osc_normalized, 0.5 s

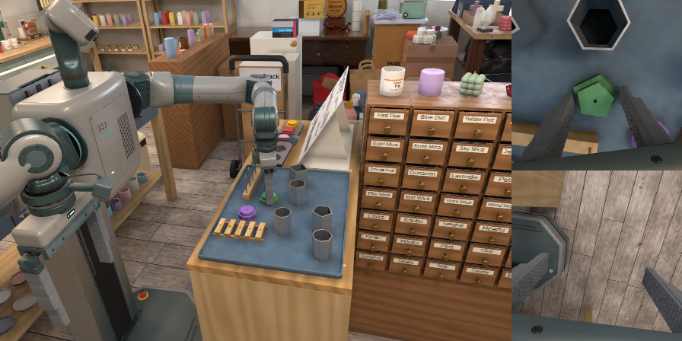R 306 -472 238, 0 0 -100, 0 -100 0, 128. L 521 131 33, 0 1 -100, 23 -97 -1, 61. Camera 703 -872 715, -18 85 -50, 98 18 -6

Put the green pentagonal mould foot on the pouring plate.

[0.000, 0.000, 0.000, 0.000, 0.000, 0.000, -1.00, 0.000, 0.001, 0.040, 0.000, 0.000, -0.002, 0.45]
